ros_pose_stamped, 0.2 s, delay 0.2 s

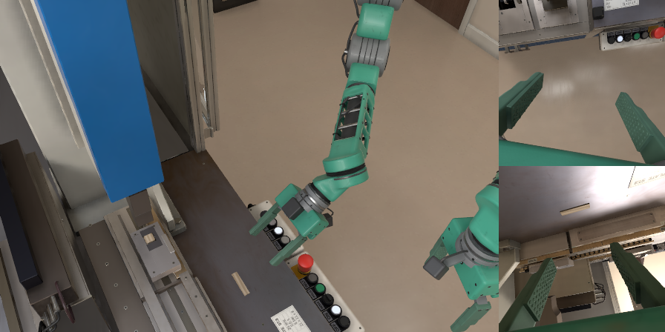R 477 44 116, 79 0 -61, 1 100 0, 76. L 315 352 278, 7 -2 -100, -39 -92 -1, 104. Base. Camera 781 497 1022, -33 -56 -76, -86 50 0
right_pose: {position: {x: 0.4766, y: 0.0441, z: 0.1162}, orientation: {x: 0.004, y: 0.898, z: 0.000, w: 0.439}}
right_gripper: {position: 0.0758}
left_pose: {position: {x: 0.3154, y: 0.3516, z: 0.2784}, orientation: {x: 0.979, y: -0.198, z: 0.038, w: 0.002}}
left_gripper: {position: 0.1040}
base: {forward: 0.0000, left: 0.0000, turn_left: 0.000}

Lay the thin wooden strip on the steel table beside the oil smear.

right_pose: {position: {x: 0.4756, y: 0.0432, z: 0.1170}, orientation: {x: 0.004, y: 0.898, z: -0.001, w: 0.439}}
left_pose: {position: {x: 0.3155, y: 0.3515, z: 0.2784}, orientation: {x: 0.979, y: -0.198, z: 0.038, w: 0.002}}
base: {forward: -0.0001, left: -0.0002, turn_left: 0.000}
